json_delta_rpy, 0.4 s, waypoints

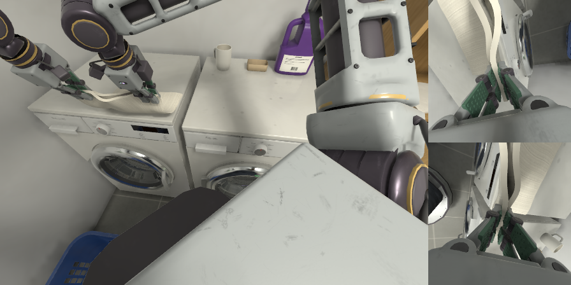R 536 -147 125, 26 -27 -93, 65 -66 38, 5. L 681 12 124, 29 -29 -91, -64 65 -41, 7. Camera 87 -46 423, 50 -38 -78, -61 -79 0

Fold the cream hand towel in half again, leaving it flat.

{"right": {"position": {"x": 0.0, "y": -0.5, "z": -0.9}, "rotation": {"roll": 0.0, "pitch": -0.1, "yaw": 0.2}, "grip": 0.00}, "left": {"position": {"x": 0.3, "y": 1.8, "z": -0.6}, "rotation": {"roll": 0.0, "pitch": -0.3, "yaw": 0.0}}}
